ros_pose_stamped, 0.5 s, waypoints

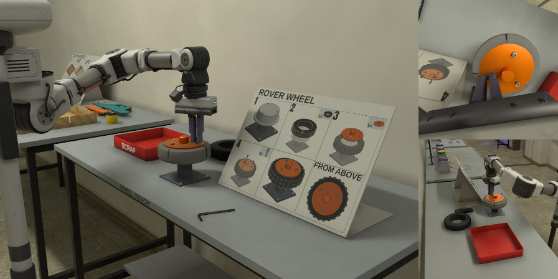R 597 -265 125, 1 -1 -100, -40 92 -1, 8. Base. Camera -200 -1178 438, 66 71 -25, 73 -68 0
pose: {position: {x: 0.5974, y: -0.2650, z: 0.1249}, orientation: {x: -0.206, y: 0.979, z: -0.004, w: 0.003}}
gripper: {position: 0.0083}
base: {forward: 0.0000, left: 0.0000, turn_left: 0.000}

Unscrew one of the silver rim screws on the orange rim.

pose: {position: {x: 0.5971, y: -0.2647, z: 0.1250}, orientation: {x: -0.700, y: 0.714, z: -0.006, w: 0.001}}
gripper: {position: 0.0000}
base: {forward: -0.0002, left: 0.0001, turn_left: 0.000}
